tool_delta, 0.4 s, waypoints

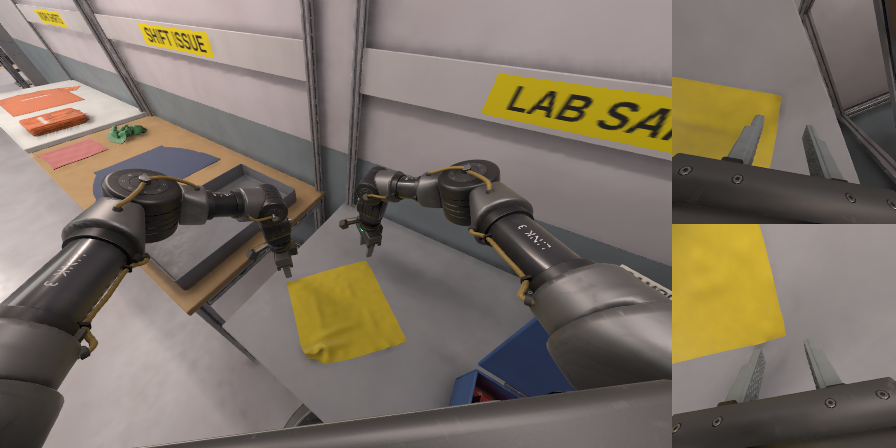R 108 657 495, 0 100 0, -29 0 96, 48. L -166 657 412, 0 100 -1, -29 1 96, 48. Base. Head -6 47. Camera 1546, 0 73 68, 100 0 0

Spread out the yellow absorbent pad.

R502493576504500500500 L498485577503500500500 B500500500
